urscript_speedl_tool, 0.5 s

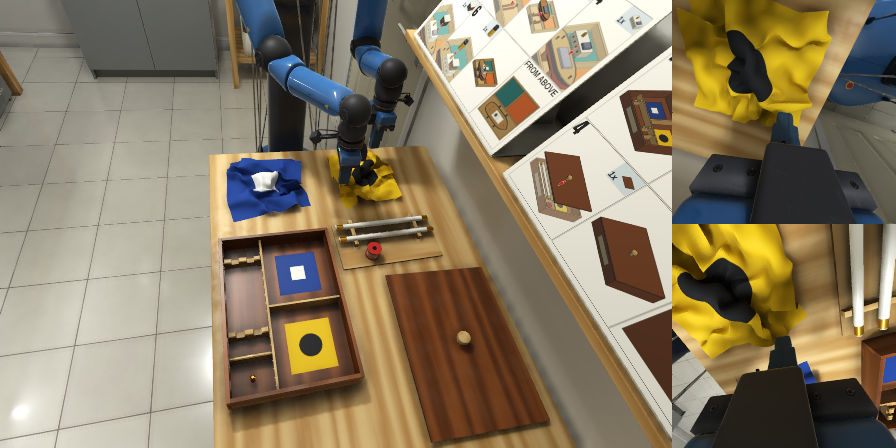R 121 745 731, 3 100 -1, 10 -2 -99, 0. L 217 746 892, -1 99 -11, -31 10 94, 0. Base. Camera 1619, 10 79 61, 99 -13 0

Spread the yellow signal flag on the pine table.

speedl(in_tool([0.023, 0.021, 0.009, 0.05, -0.04, -0.17]), a=5) # right
rq_move(255) # right
speedl(in_tool([-0.007, -0.007, 0.010, -0.04, -0.03, 0.19]), a=5) # left
rq_move(255) # left
set_base([0.000, 0.000, 0.000])
